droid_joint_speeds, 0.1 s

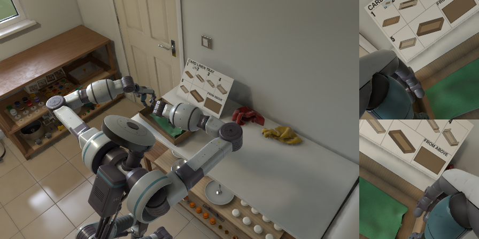R joints 133 10 -91 115 62 -98 107, 599 195 933, 0 0 -100, 100 -5 0, 30, tips 21 33 153, 30 83 155, 6 83 155. L joints 116 94 -76 123 76 -62 31, 613 483 934, 0 0 -100, -100 4 0, 29, tips 21 -33 153, 30 -83 155, 6 -83 154. Torso joints 306. Base. Camera -260 -816 2293, 47 53 -71, 71 -70 -6

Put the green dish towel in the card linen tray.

[-0.12, 0.10, 0.04, -0.18, 0.04, 0.18, -0.21, 0.74, 0.008, -0.009, 0.000, 0.000, 0.000, 0.000, 0.000, 0.000, 0.000, -0.04, -0.31, 0.04, -0.33, 0.08, -0.26, -0.11, 0.73, 0.008, 0.017, 0.000, 0.000, 0.000, 0.000, 0.000, 0.000, 0.000, 0.000, 0.000, 0.000, 0.00]
